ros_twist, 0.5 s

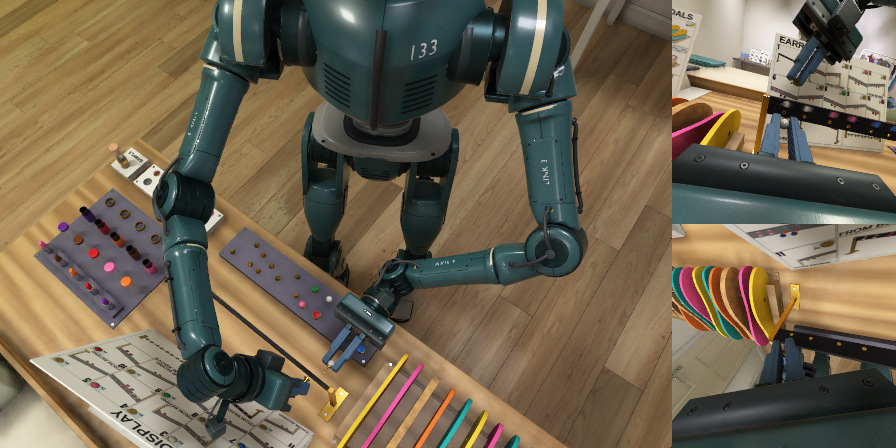R 548 -66 169, -17 51 -84, -34 -84 -43, 6. L 485 -20 114, 88 -48 -2, -48 -88 1, 12. Base. Camera 698 47 1037, -47 -10 -88, -17 99 -3

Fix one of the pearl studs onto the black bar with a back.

right_twist: {linear: {x: 0.013, y: 0.006, z: -0.035}, angular: {x: 0.05, y: 0.23, z: -0.06}}
right_gripper: {position: 0.006}
left_twist: {linear: {x: 0.003, y: 0.000, z: -0.001}, angular: {x: 0.00, y: -0.01, z: -0.01}}
left_gripper: {position: 0.000}
cmd_vel: {linear: {x: 0.000, y: 0.000}, angular: {z: 0.000}}
